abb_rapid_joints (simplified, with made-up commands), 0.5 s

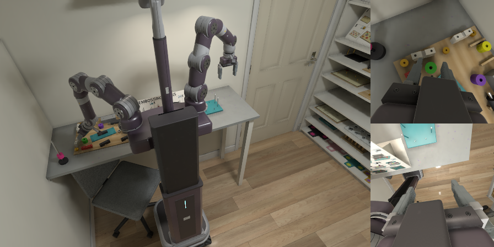R joints 59 12 -2 118 0 53 -59, 231 -470 387, 0 0 -100, 0 -100 0, 94. L joints 42 56 26 97 9 -39 0, 398 523 74, 41 50 -77, 77 -63 0, 48. Torso joints 958. Base. Camera -912 182 1094, 73 -22 -65, -33 -94 -5
T_ROB_R: MoveAbsJ [59.0,11.9,-2.5,118.0,0.0,52.6,-59.0], v10, fine, tool0;
T_ROB_R: g_MoveTo 94.0;
T_ROB_L: MoveAbsJ [42.2,56.4,25.6,97.4,8.6,-39.2,-0.2], v10, fine, tool0;
T_ROB_L: g_MoveTo 48.4;
Set_torso [957.7];
Set_base [0.0,0.0,0.0];

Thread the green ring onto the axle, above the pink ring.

T_ROB_L: MoveAbsJ [42.3,58.1,25.8,96.1,7.9,-39.8,0.0], v30, fine, tool0;
Set_base [-0.1,-0.1,0.0];
